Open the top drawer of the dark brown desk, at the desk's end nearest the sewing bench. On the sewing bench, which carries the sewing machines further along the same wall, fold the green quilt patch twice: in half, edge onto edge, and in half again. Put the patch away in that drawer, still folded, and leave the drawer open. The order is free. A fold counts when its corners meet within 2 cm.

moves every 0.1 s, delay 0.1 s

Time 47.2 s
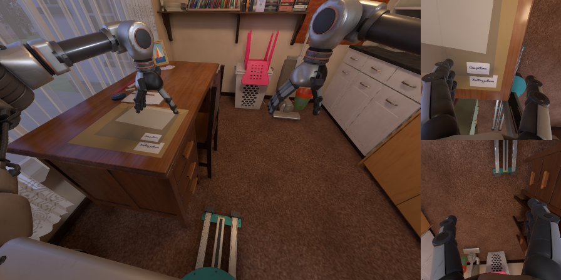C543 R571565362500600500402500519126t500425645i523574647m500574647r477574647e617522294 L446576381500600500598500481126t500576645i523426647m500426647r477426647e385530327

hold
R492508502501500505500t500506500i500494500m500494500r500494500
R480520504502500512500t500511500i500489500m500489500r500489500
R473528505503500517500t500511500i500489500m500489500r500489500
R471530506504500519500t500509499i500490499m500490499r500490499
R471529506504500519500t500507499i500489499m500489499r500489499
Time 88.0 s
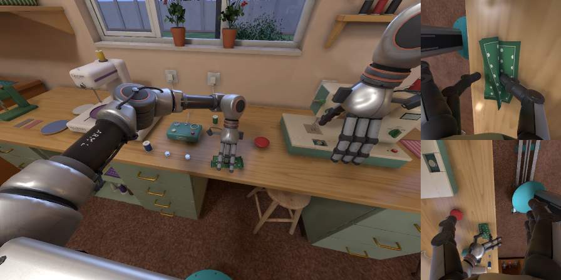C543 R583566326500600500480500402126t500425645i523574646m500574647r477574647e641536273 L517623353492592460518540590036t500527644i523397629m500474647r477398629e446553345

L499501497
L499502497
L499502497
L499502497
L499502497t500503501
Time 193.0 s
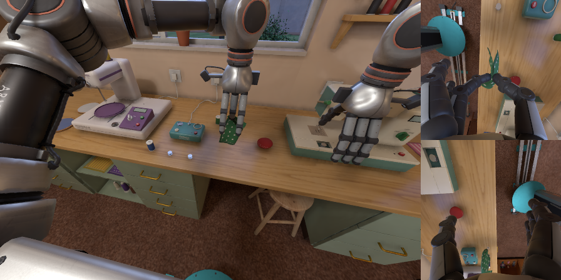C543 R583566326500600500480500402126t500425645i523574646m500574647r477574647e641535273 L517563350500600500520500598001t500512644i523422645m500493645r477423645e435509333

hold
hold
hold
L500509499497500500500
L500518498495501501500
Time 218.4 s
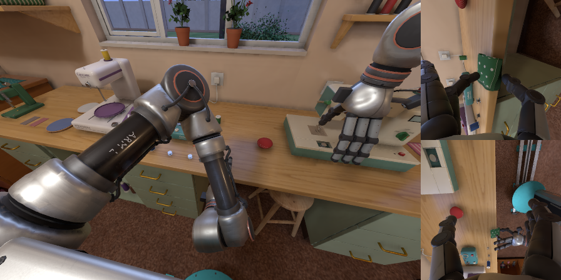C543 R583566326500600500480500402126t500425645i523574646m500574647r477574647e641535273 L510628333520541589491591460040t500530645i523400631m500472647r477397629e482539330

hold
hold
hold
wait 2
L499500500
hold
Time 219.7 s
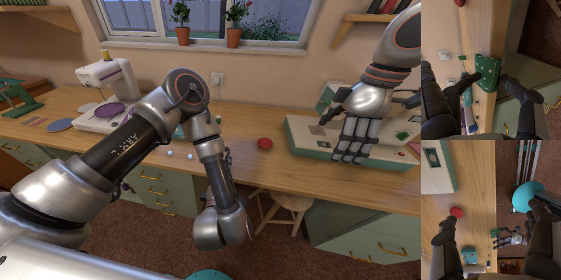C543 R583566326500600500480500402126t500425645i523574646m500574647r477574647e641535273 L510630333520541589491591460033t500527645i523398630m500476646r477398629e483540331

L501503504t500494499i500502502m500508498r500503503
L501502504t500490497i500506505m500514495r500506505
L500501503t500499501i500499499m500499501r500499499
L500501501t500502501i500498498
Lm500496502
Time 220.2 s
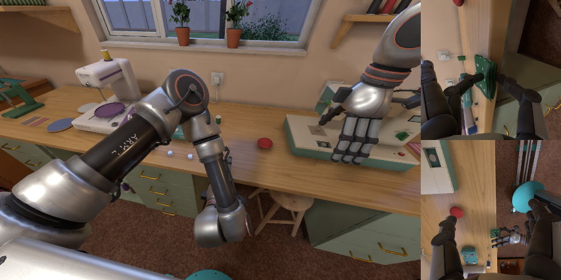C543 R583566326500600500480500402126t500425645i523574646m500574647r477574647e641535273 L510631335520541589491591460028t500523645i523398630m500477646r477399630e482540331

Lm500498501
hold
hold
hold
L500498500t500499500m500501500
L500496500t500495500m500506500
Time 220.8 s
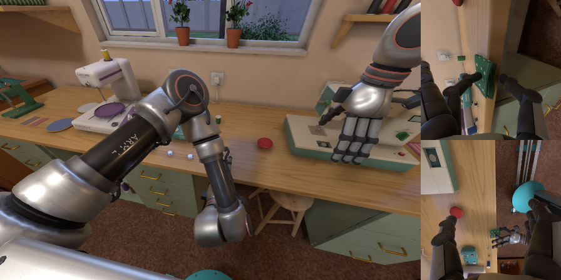C543 R583566326500600500480500402126t500425645i523574646m500574647r477574647e641535273 L510631335520541589491591460031t500524645i523398629m500476647r477398629e482540331

L500495499
L500495498m500506500
L499496498t500495500m500506499
L499497498m500506499
L499498498t500496500m500506500
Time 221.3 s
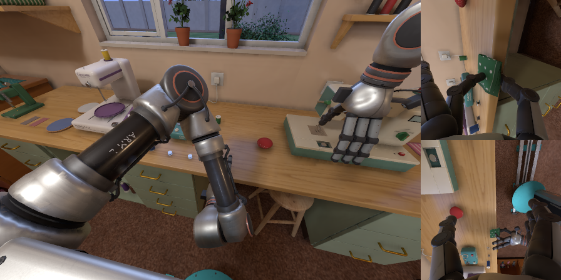C543 R583566326500600500480500402126t500425645i523574646m500574647r477574647e641535273 L510628334520541589491591460014t500517645i523398629m500485646r477398629e482538331

L500499498t500496500
Lt500496500m500504500
Lt500496500m500505500
Lt500496500m500505500
Lt500495500m500506500
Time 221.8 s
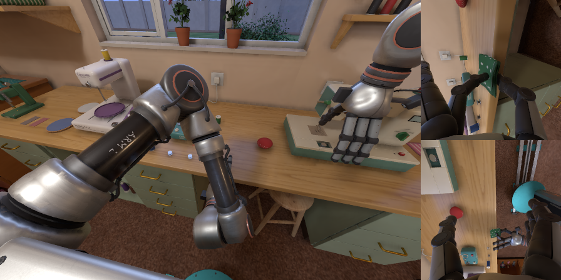C543 R583566326500600500480500402126t500425645i523574646m500574647r477574647e641535273 L510628333520541589491591460006t500513645i523398629m500489647r477398629e482538330

Lt500495500m500507499
Lt500495500m500505499
Lt500494499m500503498
Lt500493499
Lt500493499
Lt500493499
Lt500497499m500506498
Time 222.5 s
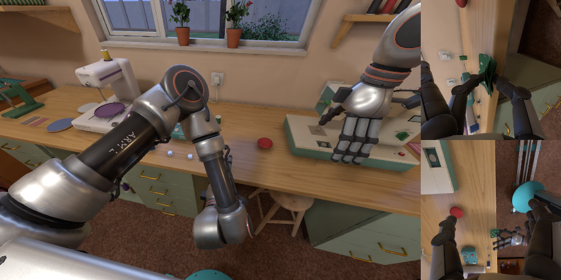C543 R583566326500600500480500402126t500425645i523574646m500574647r477574647e641535273 L510628333520541589491591460004t500508646i523398629m500487648r477398629e482538331

L500500501t500493496i500502502m500513495r500502502
Lt500489494i500506505m500519492r500506505
Lt500487493m500522490
Lt500487494i500506505r500506505
Li500506505r500506505
Li500507505r500506505
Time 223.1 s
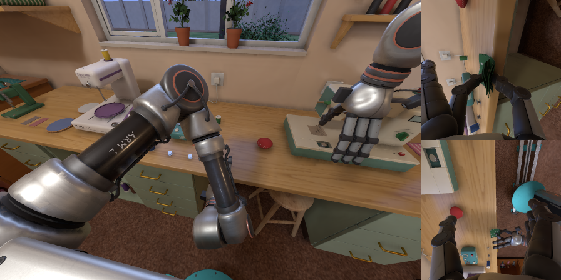C543 R583566326500600500480500402126t500425645i523574646m500574647r477574647e641535273 L510628333520541589491591460002t500508645i523405636m500488648r477405636e482538331

L500491499499500500500i500507505r500507505
L499477497497500500500
L499470498496500501500i500505503
L500469502495500501500r500502501
L501471508490499502500r500502501
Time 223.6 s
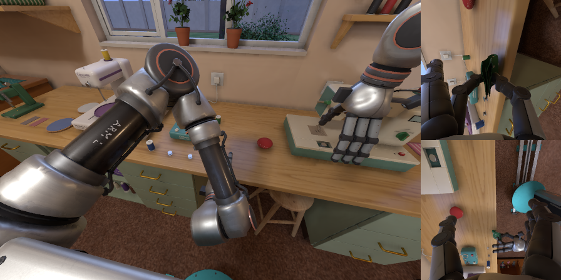C543 R583566326500600500480500402126t500425645i523574646m500574647r477574647e641535273 L510615333519549585489587453001t500507645i523414641m500489648r477412641e475525331

L501472513485499504500i500503502r500503501
L501472515483499504500i500503502r500503502
L502471515483499503500r500504502
L503470515484500502500i500501500r500505502
L503470515484500502500i500499499r500502501
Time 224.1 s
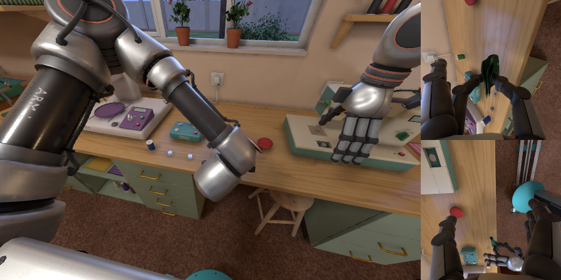C543 R583566326500600500480500402126t500425645i523574646m500574647r477574647e641535273 L511600340514573567485569429001t500507645i523417643m500489648r477418644e446507331

L503470516484499503500i500500499r500503501
L502470516484499503500i500502501r500504501
L502471516484500503500i500504502r500503501
L502472516484500503500i500504502r500502501
L502480512489499501500
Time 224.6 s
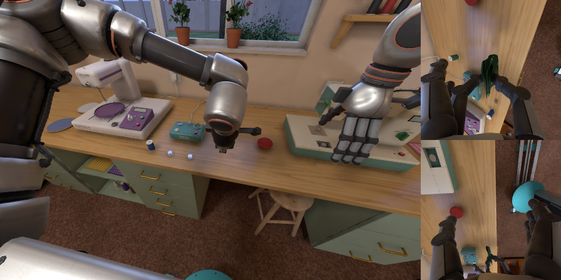C543 R583566326500600500480500402126t500425645i523574646m500574647r477574647e641535273 L512584348509590543483544412001t500507645i523420644m500489648r477422645e429506331

hold
Li500502501
L500500500
hold
hold
hold
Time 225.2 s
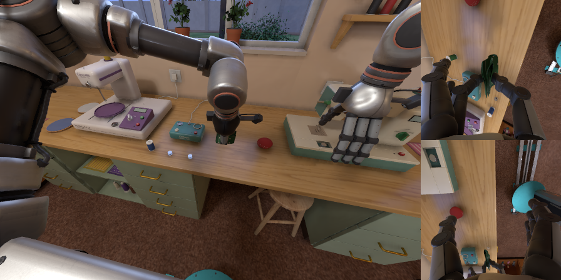C543 R583566326500600500480500402126t500425645i523574646m500574647r477574647e641535273 L512583349509590542483543411001t500507645i523422645m500489648r477422645e428507331

hold
B500499498
B500496493
B500492487
B499487480
B499483473
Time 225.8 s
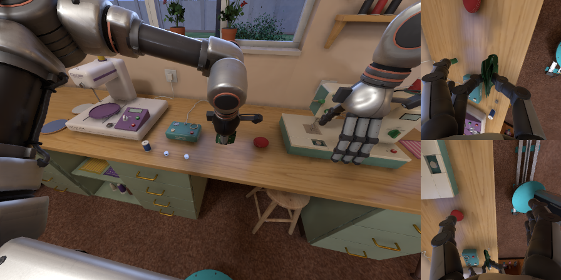C543 R583566326500600500480500402126t500425645i523574646m500574647r477574647e640535275 L512583348509590542483543411001t500507645i523422645m500489648r477422645e426507330

L501500499500500501500 B501479467
L501500500 B501475461
B501470455
B503465449
B505461444
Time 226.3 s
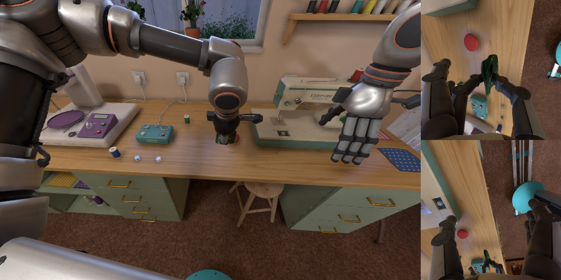C543 R583566326500600500480500402126t500425645i523574646m500574647r477574647e641535273 L512583348508590542483543411001t500507645i523422645m500489648r477422645e429507331

B508457440
B510452436
B513448431
B518446427
B522443424
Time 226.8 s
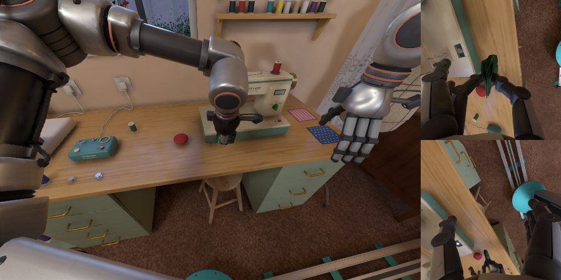C543 R583566326500600500480500402126t500425645i523574646m500574647r477574647e636535277 L512583349508591542483543411001t500507645i523422645m500489648r477422645e422507328

B526441422
B531441420
B536441419
B540442418
B544444417
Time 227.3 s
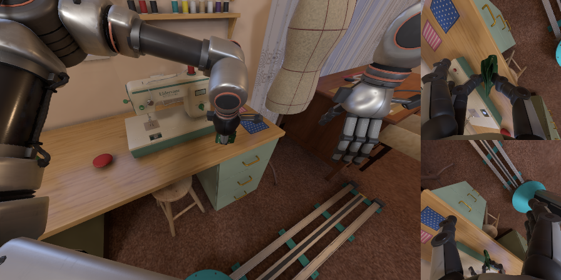C543 R583566326500600500480500402126t500425645i523574646m500574647r477574647e636535276 L512583348508591542483542411001t500507645i523422645m500489648r477422645e422507326

B547447416
B550451417
B552456419
B553460421
B553465423
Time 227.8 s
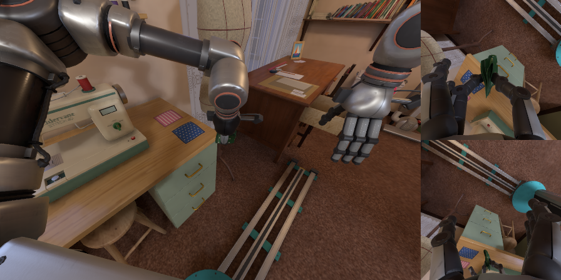C543 R583566326500600500480500402126t500425645i523574646m500574647r477574647e637535274 L512583348508591542483542411001t500507645i523422645m500489648r477422645e423507326

B552471425
B550475428
B547479433
B544484437
B541488441
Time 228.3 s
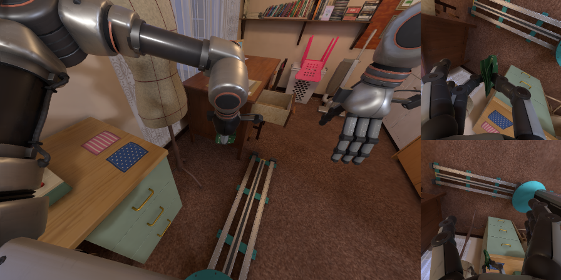C543 R583566326500600500480500402126t500425645i523574646m500574647r477574647e641535273 L512583348508591542483542411001t500507645i523422645m500489648r477422645e428507331

B537491446
B533493452
B528495457
B524497463
B520498469
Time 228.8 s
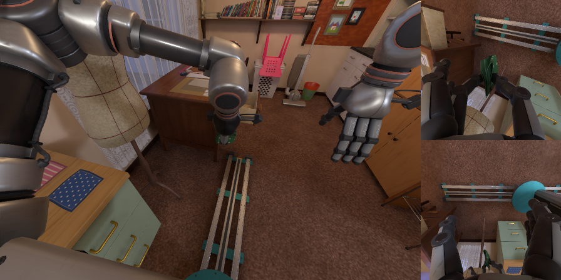C543 R583566326500600500480500402126t500425645i523574646m500574647r477574647e641535273 L512583348508591542483542411001t500507645i523422645m500489648r477422645e428507331

B515499475
B511500482
B507499489
hold
B503501499
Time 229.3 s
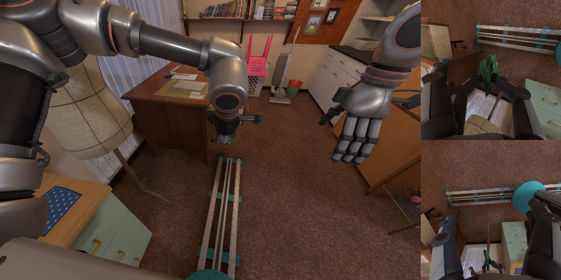C543 R583566326500600500480500402126t500425645i523574646m500574647r477574647e641535273 L512583348508591542483542411001t500507645i523422645m500489648r477422645e428507331

B509501500
B517499500
B524499500
B530500499
B536500499
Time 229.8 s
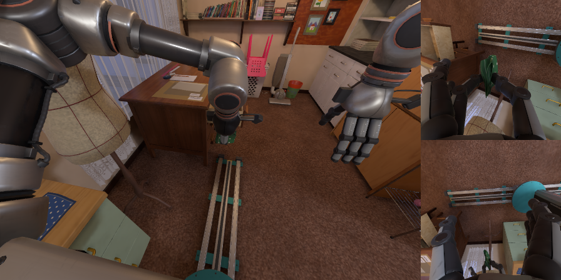C543 R583566326500600500480500402126t500425645i523574646m500574647r477574647e641535273 L512583349508590542483543411001t500507645i523422645m500489648r477422645e428507331

B542500500
B547500500
B552499500
B557499500
B561500499
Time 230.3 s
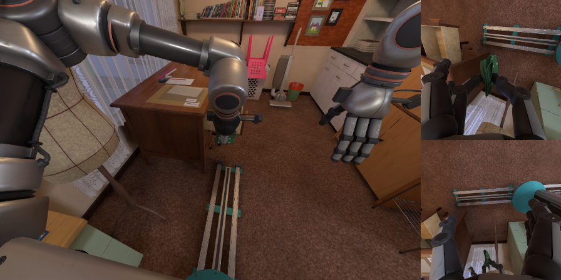C543 R583566326500600500480500402126t500425645i523574646m500574647r477574647e641535274 L512583349508590542483543411001t500507645i523422645m500489648r477422645e428507331

B564500499
B566499500
B569499500
B570500499
B571500499
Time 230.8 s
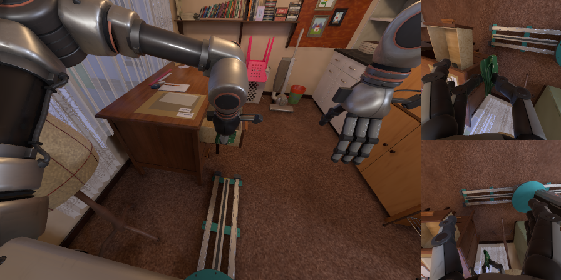C543 R583566326500600500480500402126t500425645i523574646m500574647r477574647e640535269 L512583348508590542483543411001t500507645i523422645m500489648r477422645e427507327

B571499500
B571499500
B569500500
B567500499
B565500499
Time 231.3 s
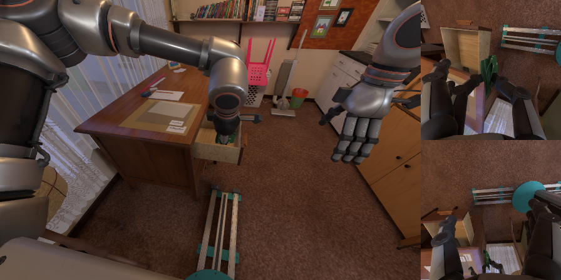C543 R583566326500600500480500402126t500425645i523574646m500574647r477574647e640535270 L512583348508591542483543411001t500507645i523422645m500489648r477422645e428507327

B562500500
B558499500
B553499500
B548500500
B543500500
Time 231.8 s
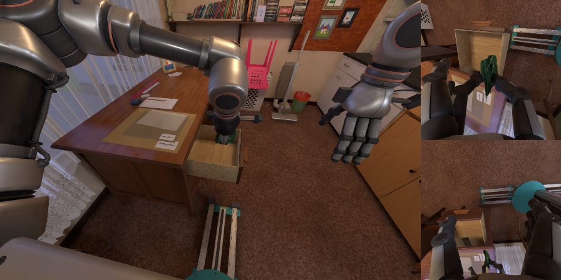C543 R583566326500600500480500402126t500425645i523574646m500574647r477574647e640535271 L512583348508591542483542411001t500507645i523422645m500489648r477422645e428507328

B537500499
B531500499
B525500500
B518500500
B511500500
